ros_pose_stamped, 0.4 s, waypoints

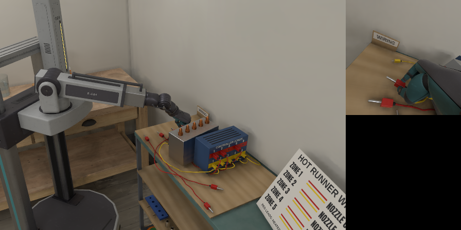R 607 353 900, -10 16 -98, 84 54 0, 0, tips 15 39 121, 16 63 122, 7 32 70, -8 29 64, -17 31 56. Base. Camera 1206 -1182 1884, -35 80 -48, 92 40 1
pose: {position: {x: 0.6066, y: 0.3534, z: 0.9000}, orientation: {x: -0.475, y: -0.875, z: -0.044, w: 0.083}}
gripper: {position: 0.0000}
thumb: {thumb_x: 0.0153, thumb_y: 0.0388, thumb_z: 0.1206}
index: {index_x: 0.0161, index_y: 0.0628, index_z: 0.1223}
middle: {middle_x: 0.0069, middle_y: 0.0321, middle_z: 0.0704}
ring: {ring_x: -0.0077, ring_y: 0.0287, ring_z: 0.0640}
little: {little_x: -0.0167, little_y: 0.0310, little_z: 0.0562}
base: {forward: 0.0000, left: 0.0000, turn_left: 0.000}

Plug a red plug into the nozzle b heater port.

pose: {position: {x: 0.6124, y: 0.3538, z: 0.9083}, orientation: {x: -0.577, y: -0.811, z: -0.054, w: 0.077}}
thumb: {thumb_x: 0.0213, thumb_y: 0.0744, thumb_z: 0.0980}
index: {index_x: 0.0237, index_y: 0.0214, index_z: 0.1012}
middle: {middle_x: 0.0069, middle_y: 0.0320, middle_z: 0.0702}
ring: {ring_x: -0.0080, ring_y: 0.0291, ring_z: 0.0627}
little: {little_x: -0.0163, little_y: 0.0310, little_z: 0.0572}
base: {forward: -0.0001, left: 0.0000, turn_left: 0.000}
